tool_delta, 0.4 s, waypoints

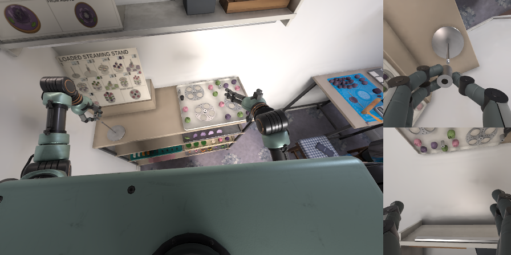R 237 459 404, -7 42 90, -100 0 -7, 126, tips 0 -75 146, 12 74 147, -12 74 147. L -514 590 349, -12 99 4, -33 0 -94, 10, tips 0 14 144, 12 -14 146, -12 -13 146. Base. Camera 1658, 0 90 44, 100 0 0

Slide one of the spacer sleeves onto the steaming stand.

R500500500 L504505536505505500490t500487495i500511496m500510496 B500500500
